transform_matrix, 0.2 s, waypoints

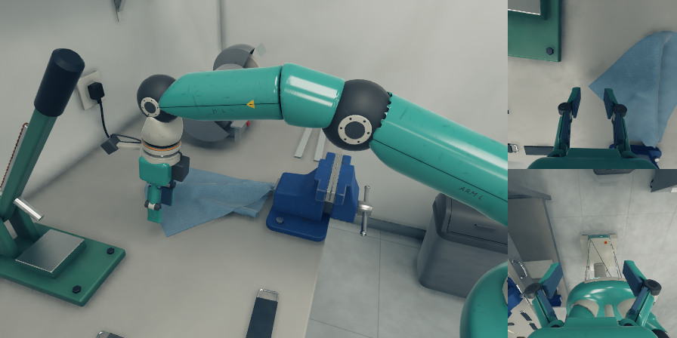R 500 76 1130, 0 0 -100, 0 -100 0, 96. L 34 834 976, -1 15 -99, 100 9 0, 40. Camera -375 518 1418, 78 24 -58, 31 -95 2
right matrix: 1.000 0.000 -0.001 0.500 0.000 -1.000 0.001 0.076 -0.001 -0.001 -1.000 1.130; gripper: 0.096
left matrix: -0.087 0.996 -0.012 0.034 0.984 0.088 0.155 0.834 0.155 0.002 -0.988 0.976; gripper: 0.040

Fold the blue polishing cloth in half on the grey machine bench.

right matrix: 1.000 0.000 -0.001 0.500 0.000 -1.000 0.000 0.076 -0.001 0.000 -1.000 1.130
left matrix: -0.070 0.998 -0.009 0.034 0.989 0.070 0.127 0.834 0.128 0.000 -0.992 0.946
